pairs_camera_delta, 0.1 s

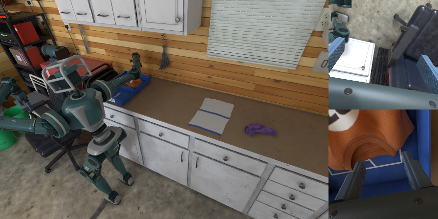R -280 -370 1890, 3 79 61, 48 -55 69, 55. L -1010 -25 1301, 5 76 64, -89 -26 38, 110. Base. Camera 984, -5 -78 -63

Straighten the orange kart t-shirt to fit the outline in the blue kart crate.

R: position x=-9 y=+4 z=+23 rotation rx=-0.9 ry=-0.3 rz=+0.5 grip=-12 | L: position x=+0 y=+0 z=+0 | base forward=+0 left=+0 turn_left=+0.0
